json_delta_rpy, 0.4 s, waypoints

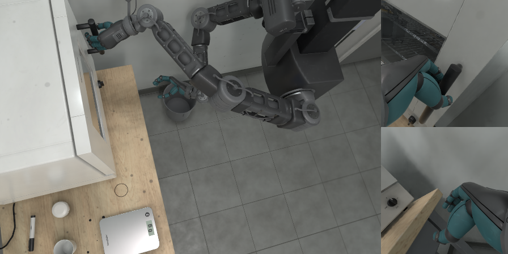R 541 -48 874, 95 17 -27, 19 -98 7, 56, tips 15 11 124, 20 82 125, 4 82 125, -12 83 122. L 762 -116 1287, 68 -50 -53, -60 -80 0, 18, tips 15 -30 124, 21 -64 125, 4 -62 125, -12 -62 122. Base. Camera 608 504 2235, -14 -25 -96, -98 15 10

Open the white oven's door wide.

{"right": {"position": {"x": -3.7, "y": 2.6, "z": -8.0}, "rotation": {"roll": -0.5, "pitch": 1.0, "yaw": 0.3}, "thumb": {"thumb_x": 1.4, "thumb_y": -0.7, "thumb_z": -0.1}, "index": {"index_x": 0.0, "index_y": 0.1, "index_z": 0.0}, "middle": {"middle_x": 0.8, "middle_y": 0.7, "middle_z": -0.1}, "ring": {"ring_x": 0.0, "ring_y": 0.7, "ring_z": 0.1}}, "left": {"position": {"x": 1.0, "y": 0.4, "z": 1.0}, "rotation": {"roll": -0.1, "pitch": 0.3, "yaw": 0.6}, "grip": 0.05, "thumb": {"thumb_x": 0.1, "thumb_y": -7.4, "thumb_z": 0.0}, "index": {"index_x": 0.0, "index_y": 6.4, "index_z": 0.0}, "middle": {"middle_x": 0.0, "middle_y": 8.1, "middle_z": 0.1}, "ring": {"ring_x": -0.1, "ring_y": -0.1, "ring_z": 0.2}}, "base": {"forward": -0.2, "left": -0.1, "turn_left": 0.0}}
